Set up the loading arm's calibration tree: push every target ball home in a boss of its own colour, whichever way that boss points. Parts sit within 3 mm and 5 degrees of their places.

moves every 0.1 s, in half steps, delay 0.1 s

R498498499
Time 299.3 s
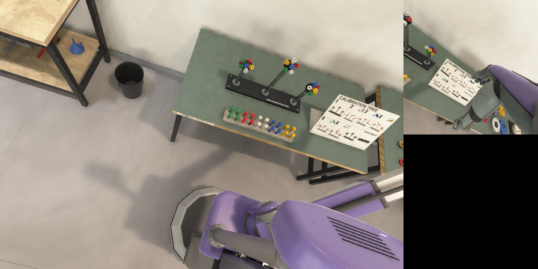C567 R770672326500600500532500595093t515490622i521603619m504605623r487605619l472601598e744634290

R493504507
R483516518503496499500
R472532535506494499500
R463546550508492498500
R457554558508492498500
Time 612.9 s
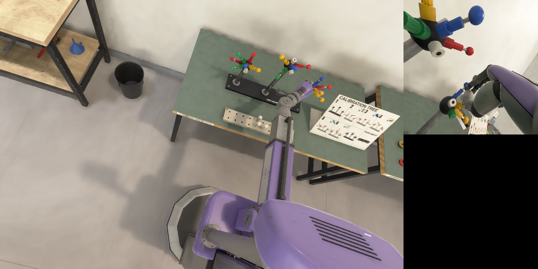C567 R696737416569559542541421545016t515530622i525561622m507562622r492529564l483531556e645726355

hold
hold
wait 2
R503500502
R507502504498500503500
R509504504497500505500
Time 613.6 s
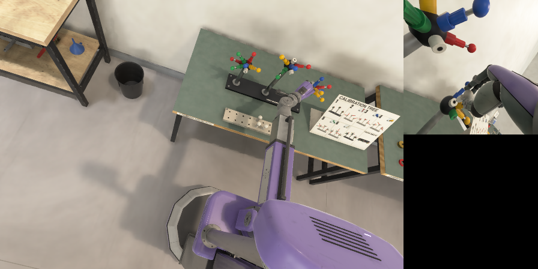C567 R698739417569559542541421545016t515530622i525561622m507562622r492529564l483531556e646727356

R508502503
R508502503499500502500
R509504501
R507504500
R507504500
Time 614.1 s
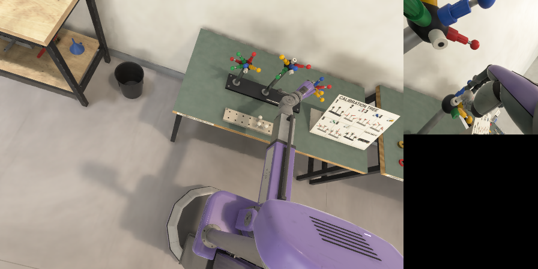C567 R700740418567562541543423547016t515530622i525561622m507562622r492529564l483531556e648727358

R506502502
R506502502
R506502502
R507502500
hold
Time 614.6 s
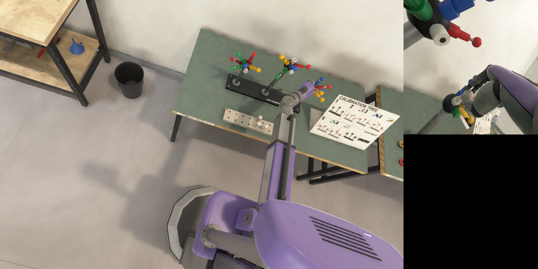C567 R701742419567562541543423547016t515530622i525561622m507562622r492529564l483531556e650728359

hold
Rt507532484i496482494
hold
hold
R503500499t504531485
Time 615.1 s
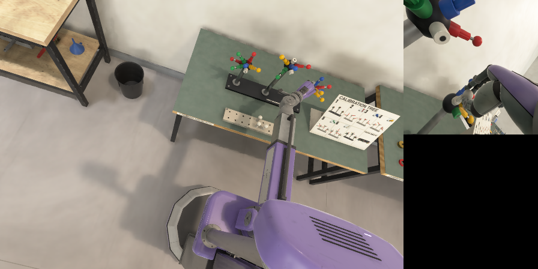C567 R702742419567562541543423547016t517531622i525562623m507562622r492529564l483531556e650728359

R506504502
R509506504
R509506504
R508504503
R506504502
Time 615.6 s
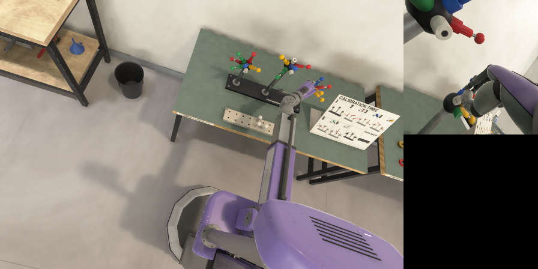C567 R703743420567562541543422547016t518531622i525562623m507562622r492529564l483531556e652729360

R508504503
R508506503
Rt502531486m499486494
hold
hold
